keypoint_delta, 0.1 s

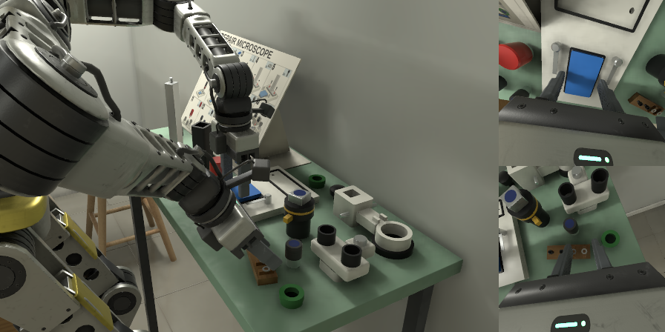R 22 432 570, 57 79 22, 36 0 -93, 36. L -32 435 800, 0 100 0, 47 0 -88, 62. Base. Camera 484, 0 44 90, 100 1 0

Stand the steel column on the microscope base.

R500500500502500496498500504 L500469502500500500500500500 B500500500
